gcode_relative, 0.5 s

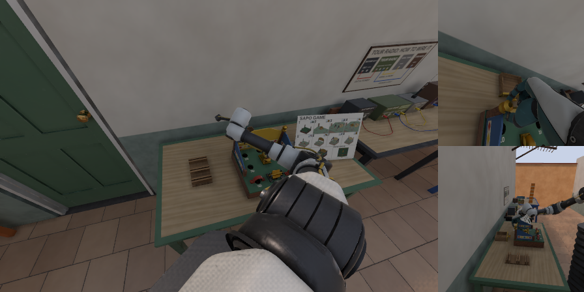R 410 -578 213, 0 0 -100, 54 -84 0, 10, tips 9 29 125, 20 64 126, 6 45 69, -10 42 62, -22 41 56. Base. Head -46 46. Camera 48 -65 772, 48 -50 -72, -72 -70 0

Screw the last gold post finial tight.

G91 G1 X-0.3 Y0.1 Z0.2 A0.0 B0.0 C0.0 S18.1
M100 (thumb) -1.3 -17.6 3.1
M100 (index) -3.3 16.6 3.4
